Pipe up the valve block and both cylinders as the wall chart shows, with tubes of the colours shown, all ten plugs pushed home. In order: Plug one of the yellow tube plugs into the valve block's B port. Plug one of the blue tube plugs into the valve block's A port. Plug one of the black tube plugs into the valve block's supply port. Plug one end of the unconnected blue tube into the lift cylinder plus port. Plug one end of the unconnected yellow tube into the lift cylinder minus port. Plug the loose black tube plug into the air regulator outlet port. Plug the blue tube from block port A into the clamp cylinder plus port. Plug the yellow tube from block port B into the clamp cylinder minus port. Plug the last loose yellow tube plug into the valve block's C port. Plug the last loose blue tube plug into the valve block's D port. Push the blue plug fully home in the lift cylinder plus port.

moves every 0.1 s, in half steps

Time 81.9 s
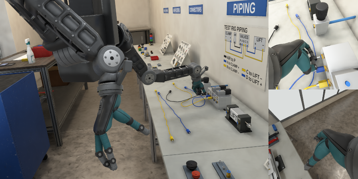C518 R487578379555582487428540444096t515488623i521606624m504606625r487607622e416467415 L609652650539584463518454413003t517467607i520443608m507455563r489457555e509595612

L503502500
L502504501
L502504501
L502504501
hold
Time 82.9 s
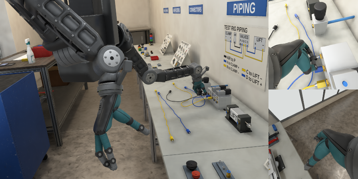C518 R487578379555582487428540444096t515488623i521606624m504606625r487607622e416467415 L611652650539584463518454413003t518467607i518443608m507455563r489457556e511595612

Lt503485492i503513492
Lt503484491i503515491
L503500502t504481489i504517489
L508500503
L514498505
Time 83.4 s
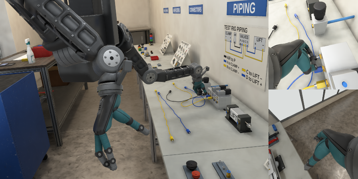C518 R487578379555582487427540444096t515488623i521606624m504606625r487607622e416467415 L611652650539584463518454413003t518467607i518443608m507455563r489457556e511594612

L518496503
L519492502
L520490500
L523488500
L526486499
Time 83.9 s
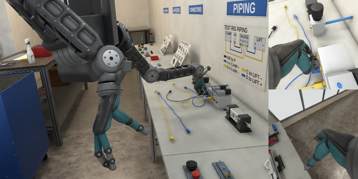C518 R487578379555583487427539444096t515488623i521606624m504606625r487607622e416467415 L613652650538585463518454413003t516466606i518443608m507455563r489457556e514592612

L526486499
L524488501500500497500
L523492503
hold
L517488501t504483490
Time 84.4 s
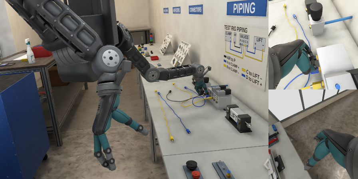C518 R487578379555583487427539444096t515488623i521606624m504606625r487607622e416467415 L614652650539584463518454413002t515466606i518442608m507455563r489457556e516592612

L510492500
L502494501
L494498501
L492500501
L492502501
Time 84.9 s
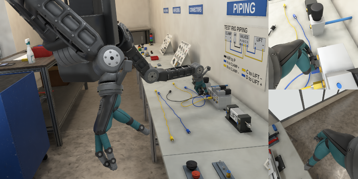C518 R487578379555582487428540444096t515488623i521606624m504606625r487607622e416467416 L613652650540584463517454413002t516466606i518443608m507455563r489457556e513593612

L492504501
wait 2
L493502502
L494502501t502486493i503514492
Lt501495498i501505498
Lt500501500i500499500
L494502501t500503500i500497500
Lt500505500i499495499
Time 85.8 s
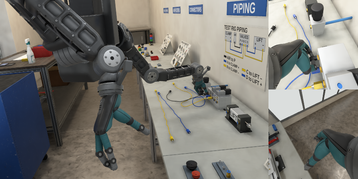C518 R487578379555582487428540444096t515488623i521606624m504606625r487607622e416467415 L613652650539584463517454413005t516468607i518441609m507455563r489457556e513593612

Lt500508500i499491499m500501505r500502504
Li499493499m500501506r500501505
L500500500t501501499i500497500m500500506r501501505
Lm500500506r501501505
Lm500500505r500501505
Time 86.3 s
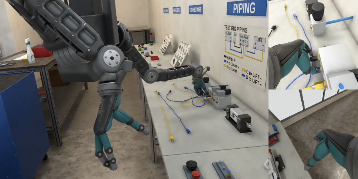C518 R487578379555582487428540444096t515488623i521606624m504606625r487607622e416467415 L613652650539584463518454413014t517474606i518433608m507456570r490459562e513593612

Lm499501504r500501504
hold
Lm500500501
L499496502
L489480504
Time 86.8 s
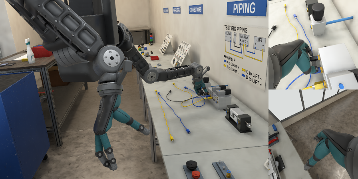C518 R487578379555582487428540444096t515488623i521606624m504606625r487607622e416467415 L612652651539584463518454413013t517473606i518434608m506457574r490460566e513593612

L478462503500502500500e469512511
L463456487502512497500
L453456466505524494500
L450464444506532492500
L454472432507536490500
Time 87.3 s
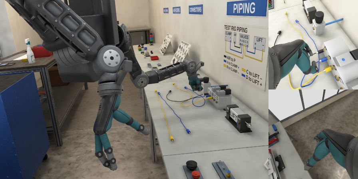C518 R487578379555582487428540444096t515488623i521606624m504606625r487607622e416467416 L601641642537584460499457410013t517473606i518434608m506456574r490460566e498600613

L459480428507538490500
L460486427507538490500
L460490427507538490500
L461492425507538490500e433506502
L461494425504538491500e436502504
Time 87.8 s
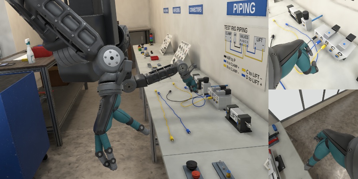C518 R487578379555582487428540444096t515488623i521606624m504606625r487607622e416467416 L590637622529584455464466413013t517473606i518434608m506456574r490460566e479604611

L461496425504538491500e440500502
L463496424507536490500e443498502
L464496422507536490500
L467498422507538490500
L468500423507538490500
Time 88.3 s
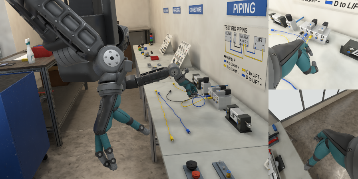C518 R487578379555582487428540444096t515488623i521606624m504606625r487607622e416467415 L580636602520586453434476429013t517473606i518434608m506456574r490460566e465604612

L465502423506538489500
L464504422506538489500
L464508425507536490500
L467510425507536490500
L467512425507538490500e481486521
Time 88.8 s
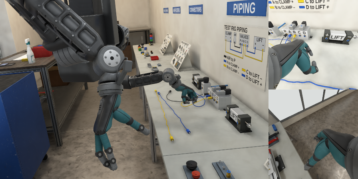C518 R487578379555582487428540444096t515488623i521606624m504606625r487607622e416467415 L571638581512588453412488454013t517473606i518434608m506456574r490460566e455601614

L467516425506538492500e487486523
L469520429506536492500e493490520
L469524429507536490500
L469532429507538490500
L468538430506536492500
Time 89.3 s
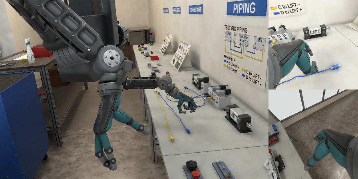C518 R487578379555582487427540444096t515488623i521606624m504606625r487607622e416467415 L562645561503590457401497487013t517473606i518434608m506456574r490460566e454599619

L472542438505524494500
L474540445501510496500
L480534457498504499500
L486526472
L496514489
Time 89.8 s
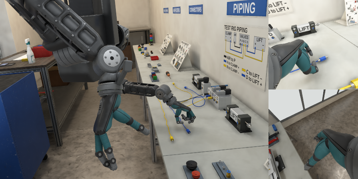C518 R487578379555582487428540444096t515488623i521606624m504606625r487607622e416467415 L556654550502591458400500495013t517473606i518434608m506456574r490460566e452600614

hold
hold
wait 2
L502506481500496500500
L503514462500492500500
L505524454500492500500e508516460
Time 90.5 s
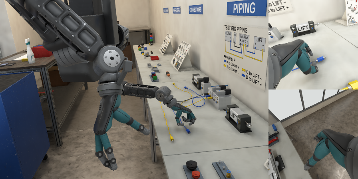C518 R487578380555582487428540444096t515488623i521606624m504606625r487607622e416467416 L557656546503591458400500492013t517473606i518434608m506456574r490460566e451602608

L505530461e519510482
L504530478500498500500e519506495
L501526488e513502503
Le508502506
L500506500
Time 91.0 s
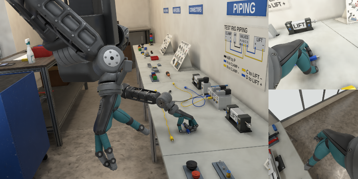C518 R487578379555582487428540444096t515488623i521606624m504606625r487607622e416467415 L558662540504591458400500490013t518473606i518434607m507456573r490460566e455604607

Lm500500501
L497504500t500495501i500504501
hold
Li500505500
Li500505500
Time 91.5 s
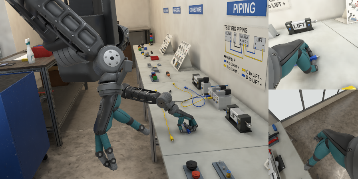C518 R487578379555582487428540444096t515488623i521606624m504606625r487607622e416467416 L558662540504590458400500490007t518470607i518438608m507456574r490460566e455604607

Lt499503500i500505500
Lt499502500i500501500
L497506500t500494497i501506497m500500499r500500499
Lt501486494i502511493m500500497r500500497
Lt501482491i503515490
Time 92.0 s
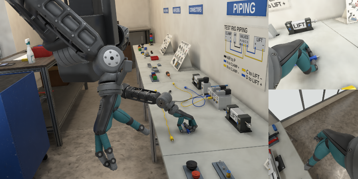C518 R487578379555582487428540444096t515488623i521606624m504606625r487607622e416467416 L558662540504591458400500490004t518468605i519442606m507456572r490459564e455604607

Lt501484492i503514492m500500497r500500497
Lt502482491i503514493m500500497r500500497
Lm500500497
Lm500500497r500500497
L500498500t501484491i503515492m500500497r500499497
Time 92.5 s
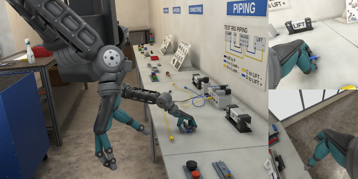C518 R487578379555582487428540444096t515488623i521606624m504606625r487607622e416467416 L558662540504591458400500490002t519466606i519442606m507456568r490459560e455604607

L500486500
L502468501500496500500m500500497r500499497
L502454504498488503500t501489494i502511495m500500497e498496506
L505448504494480505500t501493496i501507497r500499498e502498507
L510446507492472507500t501494497i501507498m500499498e504500498
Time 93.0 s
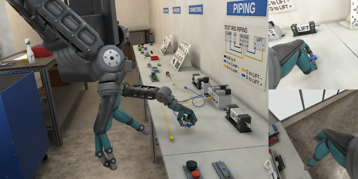C518 R487578379555582487428540444096t515488623i521606624m504606625r487607622e416467416 L558653541506590456402498482003t518466606i519442607m507456564r490458556e455603607

L514450508491468508500r500499499e506504489
L518452509491466508500t501493496i501508497e511506488
L523456513491466508500e518508489
L531466516491466508500e530510490
L539476518491466508500e541510489
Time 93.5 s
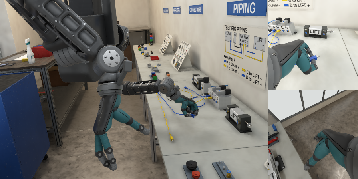C518 R487578379555582487428540444096t515488623i521606624m504606625r487607622e416467416 L565641544514586451414486451003t518467606i518441608m507455562r490457555e459605605

L548484516493466510500e550510488
L552492514493466510500e554510486
L553498510491466508500e555508484
L551504509491466508500e555506484
L551506509491466508500e557504485
